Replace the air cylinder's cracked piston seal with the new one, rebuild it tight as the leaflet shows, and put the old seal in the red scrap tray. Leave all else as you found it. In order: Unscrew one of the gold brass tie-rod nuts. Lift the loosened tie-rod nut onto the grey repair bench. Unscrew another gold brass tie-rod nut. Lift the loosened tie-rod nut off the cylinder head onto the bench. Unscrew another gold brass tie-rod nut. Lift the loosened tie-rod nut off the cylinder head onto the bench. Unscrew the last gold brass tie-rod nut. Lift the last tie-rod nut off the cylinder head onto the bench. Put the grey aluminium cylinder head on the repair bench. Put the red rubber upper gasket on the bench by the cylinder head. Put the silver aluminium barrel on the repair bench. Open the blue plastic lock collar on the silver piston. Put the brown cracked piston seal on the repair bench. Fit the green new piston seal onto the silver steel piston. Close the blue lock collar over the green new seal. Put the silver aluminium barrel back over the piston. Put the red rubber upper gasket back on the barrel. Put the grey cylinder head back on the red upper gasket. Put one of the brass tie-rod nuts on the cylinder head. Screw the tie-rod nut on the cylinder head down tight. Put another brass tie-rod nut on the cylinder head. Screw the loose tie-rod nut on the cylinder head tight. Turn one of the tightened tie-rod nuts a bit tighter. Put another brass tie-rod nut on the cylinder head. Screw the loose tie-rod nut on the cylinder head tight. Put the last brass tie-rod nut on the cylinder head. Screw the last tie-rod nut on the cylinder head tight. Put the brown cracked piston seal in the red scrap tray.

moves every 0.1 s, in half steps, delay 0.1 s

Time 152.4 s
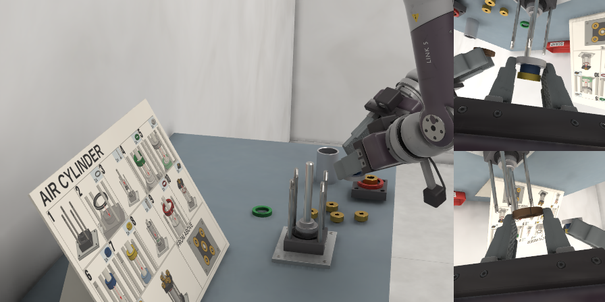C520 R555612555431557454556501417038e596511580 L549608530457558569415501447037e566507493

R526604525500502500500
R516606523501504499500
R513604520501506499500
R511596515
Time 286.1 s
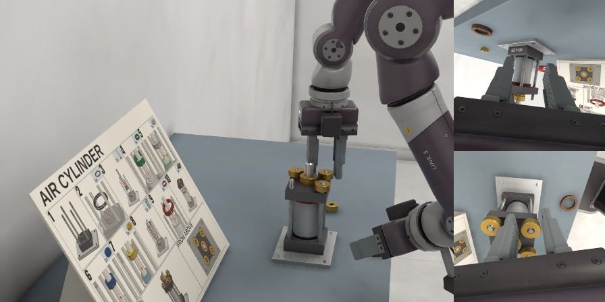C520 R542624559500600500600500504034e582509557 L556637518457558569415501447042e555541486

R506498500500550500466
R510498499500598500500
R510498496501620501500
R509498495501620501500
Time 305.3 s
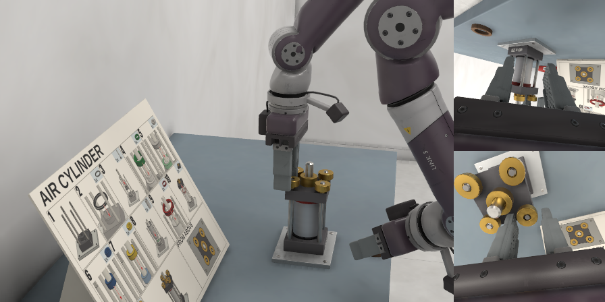C520 R524623547500600500478500403035e576519550 L555637518457558569415501447042e555541486

R505498490500376500500
R506498492500376500500
R510500493500376500500
R512500495500376500500
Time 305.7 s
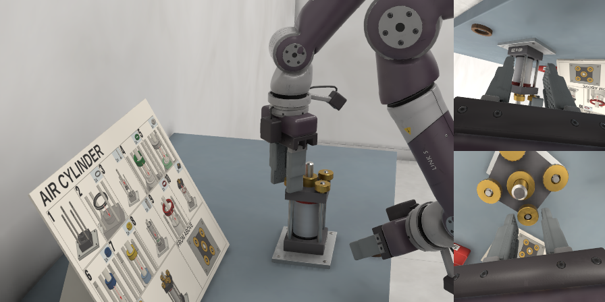C520 R524623545500600501553501415035e576519549 L555637518457558569415501447042e555541486

R511498498500378500500
R511496498500392500465
R506498500500474500500
R496498501499564501500
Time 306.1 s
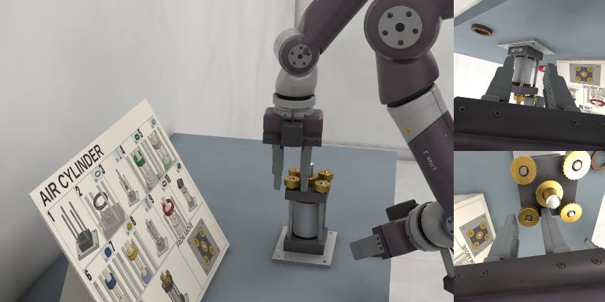C520 R526623544499600501599501487033e577518548 L555637518457558569415501447042e555541486

R493498504500614500500
R491498505500624500500
R494498508501626501500
R495498510501624501500
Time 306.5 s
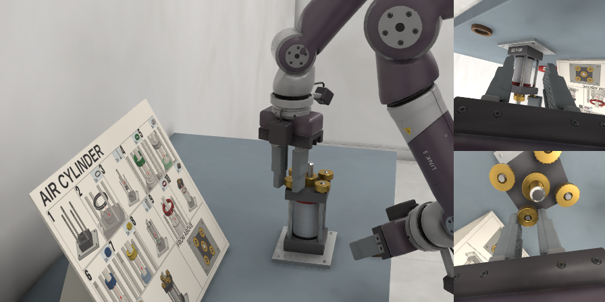C520 R525623545500600500578500437025e577519548 L555637518457558569415501447042e555541486

R498498510501624501500
R500498511501624501500
R502498511501624501500
R504498510501608501510
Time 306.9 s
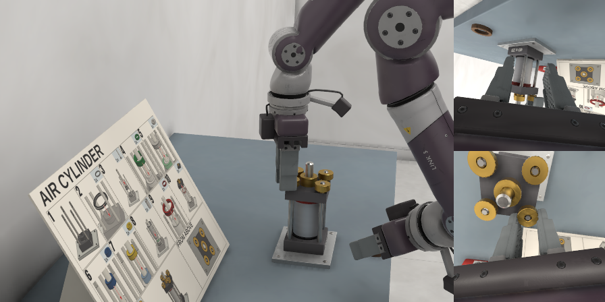C520 R524623546500600500511500401025e576519550 L555637518457558569415501447042e555541486

R503498503501528501500
R500498494500436500500
R502498490500388500500
R502498490500380500500
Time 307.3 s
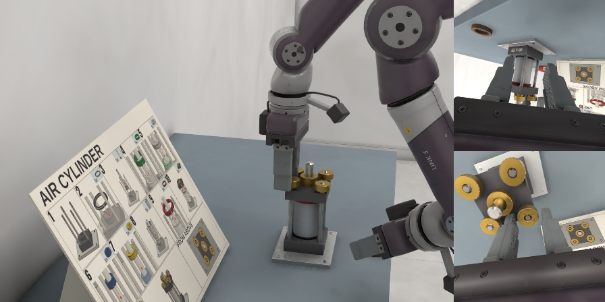C520 R524623547499600500477500403035e576519550 L555637518457558569415501447042e555541486

R506498492500380500500
R509498492500380500500
R510498493500380500500
R509498495500380500500
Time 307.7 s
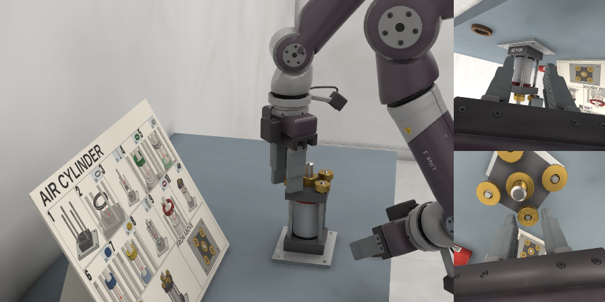C520 R524623545500600500559500420035e576519549 L555637518457558569415501447042e555541486

R510498496500380500500
R511498498500390500500
R510498499500430500500
R506500500500472500500
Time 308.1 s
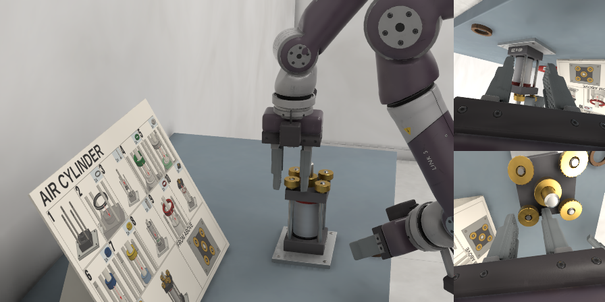C520 R526623544500600501600500491035e577518548 L555637518457558569415501447042e555541486

hold
hold
R499498501499550501465
R494498503500598503500
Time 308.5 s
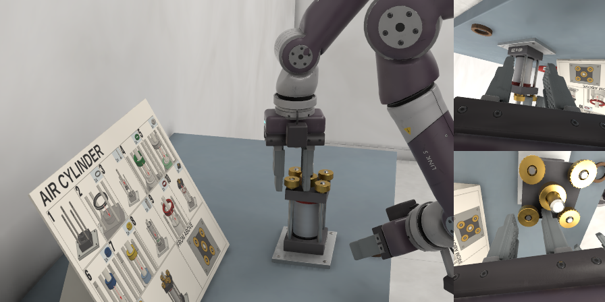C520 R526623544500600501600500504035e577518548 L555637518457558569415501447042e555541486

R493498504501618501500
R493498507500620500500
R494498508500620500500
R495498510501620501500
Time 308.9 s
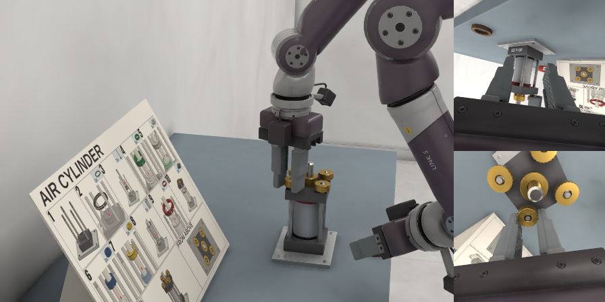C520 R525623545500600501581501442025e577519548 L555637518457558569415501447042e555541486

R497498511501620501500
R500498511501622501500
R502498511501618501500
R503498509501602501510
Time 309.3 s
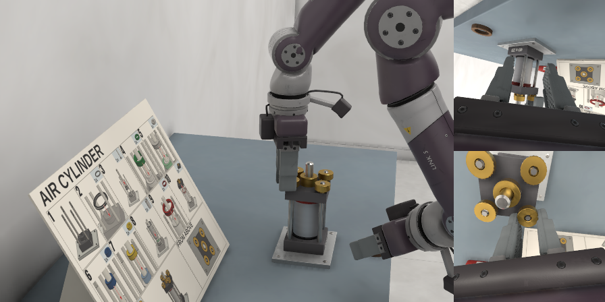C520 R524623547500600500497500400025e576519550 L556637518457558569415501447042e555541486

R503498503501522501500
R499498496501434501500
R502498490500386500500
R503498489500376500500
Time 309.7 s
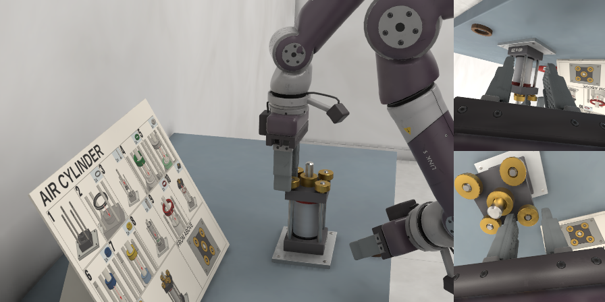C520 R524623547499600500478500402035e576519550 L555637518457558569415501447042e555541486

R507498490500376500500
R509498492500376500500
R510498493500376500500
R510498496500376500500
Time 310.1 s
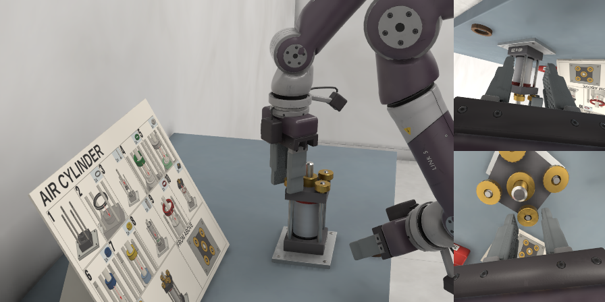C520 R524623545499600500562501422035e577519549 L555637518457558569415501447042e555541486

R511498498500378500500
R511498498500394500465
R504498499500476500500
R496498501501564501500
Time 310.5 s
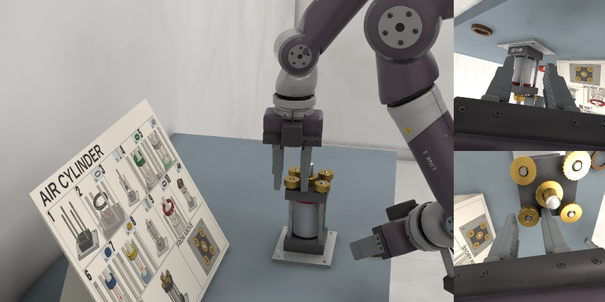C520 R526623544500600500600500495025e577518548 L555637518457558569415501447042e555541486

R493498504501614501500
R491498505500624500500
R493498507499624501500
R494498508500622503500
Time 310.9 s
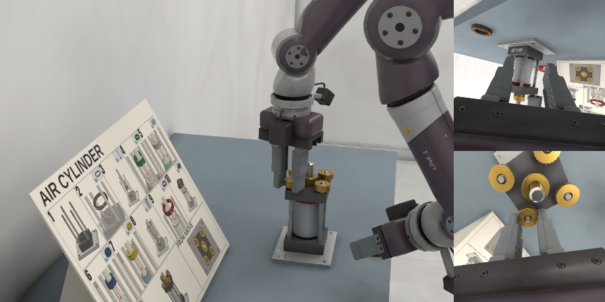C520 R525623545500600501577500436024e577519548 L555637518457558569415501447042e555541486

R497498511501624501500
R500498511501624501500
R502498511501624501500
R503498509501608501510
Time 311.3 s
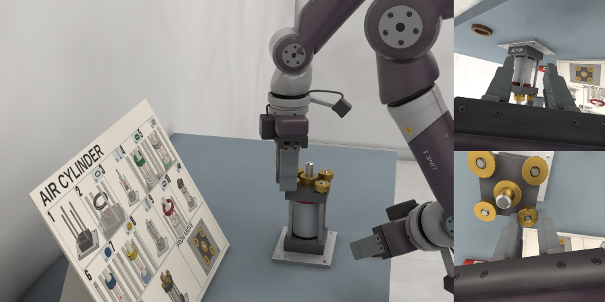C520 R524623547500600500499500400024e576519550 L556637518457558569415501447042e555541486

R501498504501524501500
R500498497500434500500
R502498490500386500500
R503498489500376500500
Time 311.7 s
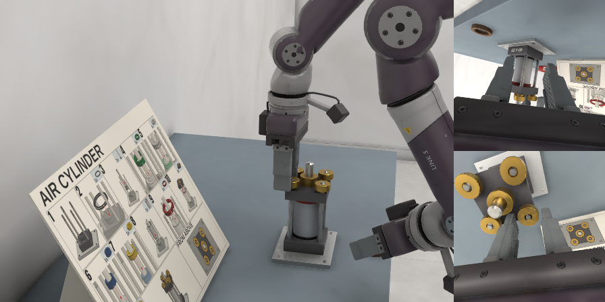C520 R524623548499600500468500405034e576519550 L555637518457558569415501447042e555541486

R506500489500376500500
R509500492500374500500
R510498493500376500500
R512496495500378500500
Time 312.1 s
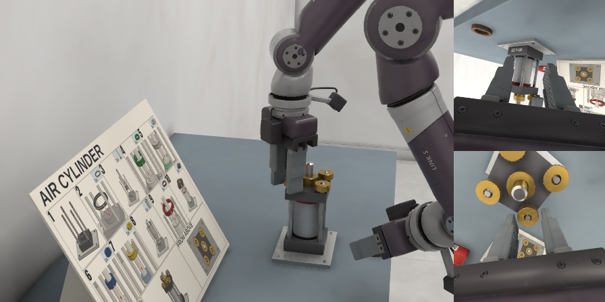C520 R524623545499600500562500422034e576519549 L555637518457558569415501447042e555541486

R511498498500376500500
R510498499500392500466
R506500500500476500500
R496498501501566501500
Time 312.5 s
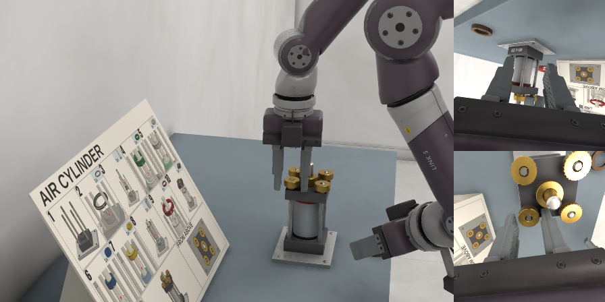C520 R526623544500600500600500495025e577518548 L555637518457558569415501447042e555541486

R491498503501614501500
R491498505501624501500
R493498507500624503500
R494498508500624503500
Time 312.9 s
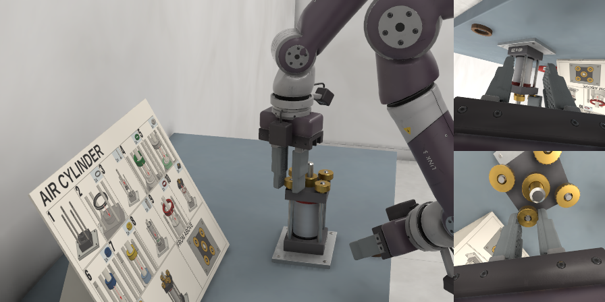C520 R525623545500600500578500437025e577519548 L555637518457558569415501447042e555541486

R495498510501624501500
R498498510501624501500
R500498511501622501500
R501498510501606501510
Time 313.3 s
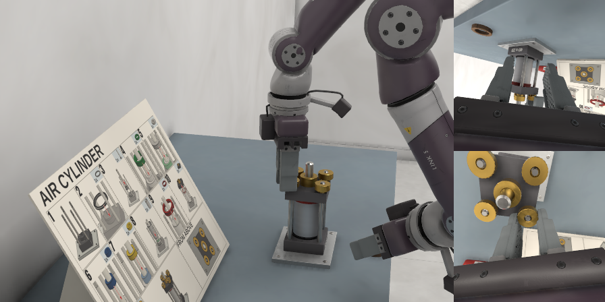C520 R524623547500600500499500400025e576520550 L556637518457558569415501447042e555541486

R500498503501526501500
R500498497501438501500
R503500492501390501500
R505498490500380500500
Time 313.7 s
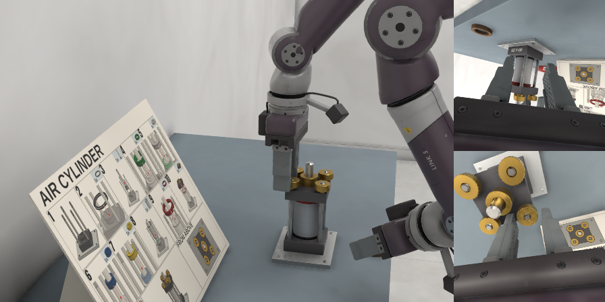C520 R524623548499600500467500406035e576519550 L555637518457558569415501447042e555541486

R506498489501380499500
R507498490500380500500
R510498493500380500500
R510498496500382500500
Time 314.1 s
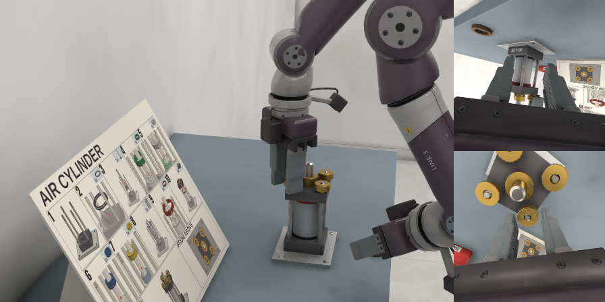C520 R524623545499600501550501414035e576519549 L556637518457558569415501447042e555541486

R511498498500382500500
R511498498500388500500
R508498500500428500500
R506498500500472500500
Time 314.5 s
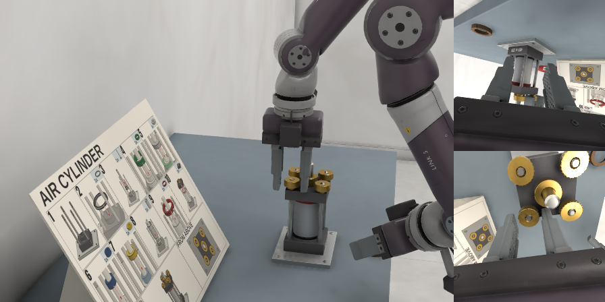C520 R526623544499600500600501491035e577518548 L555637518457558569415501447042e555541486

hold
hold
R499500501500550500465
R494500503501598501500
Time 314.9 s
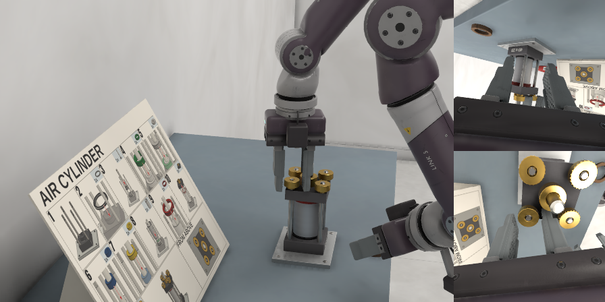C520 R526623544499600500600501504035e577518548 L555637518457558569415501447042e555541486

R493500504501618501500
R491500505501620501500
R494500508501622501500
R495500510501620501500
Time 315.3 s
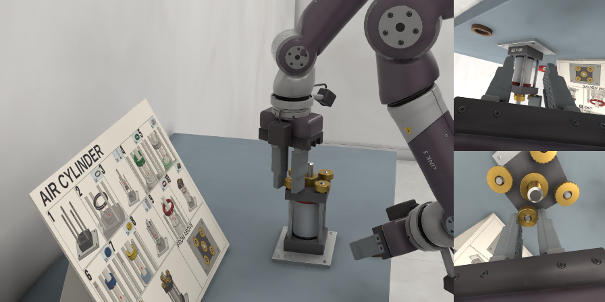C520 R525623545500600501574501433024e577519548 L556637518457558569415501447042e555541486

R498500510501620501500
R498500510501618501500
R501498510501620501500
R503498509501604501510
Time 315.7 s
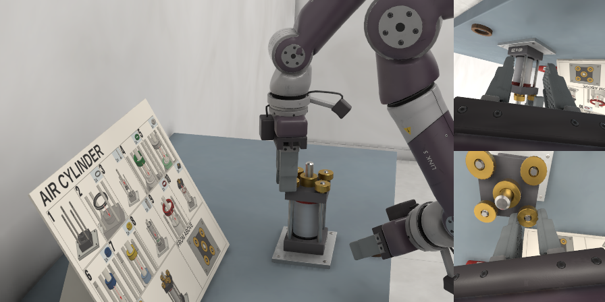C520 R524623547500600500497500400024e576520550 L556637518457558569415501447042e555541486

R501498501501524501500
R500500494501432501500
R502500490500386500500
R503498492500376500500
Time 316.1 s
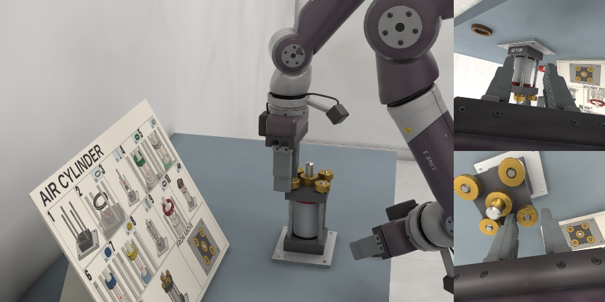C520 R524623547499600500477500403034e576520550 L555637518457558569415501447042e555541486

R506496492500376500500
R509498492500374500500
R510498493500376500500
R512498495500378500500
